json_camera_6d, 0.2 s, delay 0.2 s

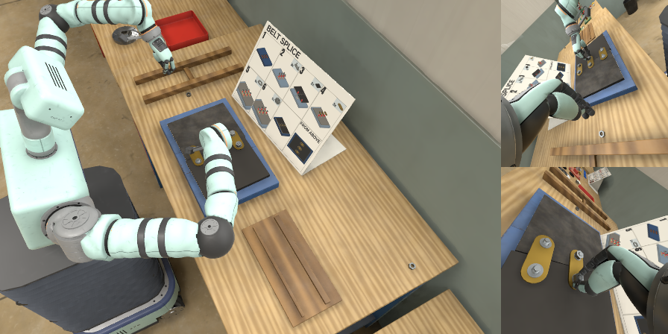R -101 -52 1208, 0 57 82, 4 -82 57, 5, tips 13 27 104, 13 52 105, 5 37 54. L -279 -315 1270, -2 55 83, -78 -53 34, 0, tips 11 -49 99, 17 -33 102, 4 -37 102. Base. Camera 1887, 0 -55 -83
{"right": {"position": [-0.101, -0.052, 1.208], "rotation": [-0.999, -0.036, 0.023, 0.043, -0.824, 0.566], "gripper": 0.005, "thumb": [0.013, 0.027, 0.104], "index": [0.013, 0.052, 0.105], "middle": [0.005, 0.037, 0.054]}, "left": {"position": [-0.279, -0.315, 1.270], "rotation": [-0.627, 0.644, -0.440, -0.779, -0.529, 0.337], "gripper": 0.000, "thumb": [0.011, -0.049, 0.099], "index": [0.017, -0.033, 0.102], "middle": [0.004, -0.037, 0.102]}, "base": [0.000, 0.000, 0.000]}

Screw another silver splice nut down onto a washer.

{"right": {"position": [-0.101, -0.053, 1.208], "rotation": [-0.631, -0.645, 0.431, 0.775, -0.522, 0.356], "gripper": 0.000, "thumb": [0.014, 0.036, 0.102], "index": [0.015, 0.041, 0.102], "middle": [0.005, 0.038, 0.053]}, "left": {"position": [-0.279, -0.315, 1.270], "rotation": [-0.627, 0.644, -0.439, -0.779, -0.529, 0.336], "gripper": 0.000, "thumb": [0.014, -0.049, 0.098], "index": [0.016, -0.031, 0.101], "middle": [0.004, -0.037, 0.102]}, "base": [0.000, 0.000, 0.000]}
